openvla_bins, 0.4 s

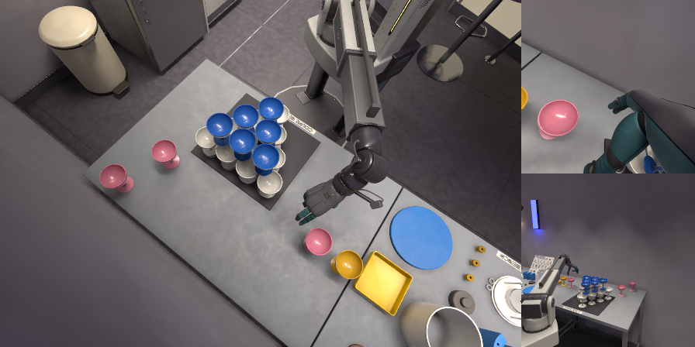R 166 115 807, -5 34 94, -86 46 -22, 93, tips 15 -10 122, 23 103 119, 6 105 123, -9 31 78, -18 32 70. Base. Camera 981, 5 -34 -94

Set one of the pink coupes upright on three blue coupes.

144 188 145 132 115 94 255 128 128 128 128 128 128 128 128 128 128 128 128 128 128 128 128 128 128
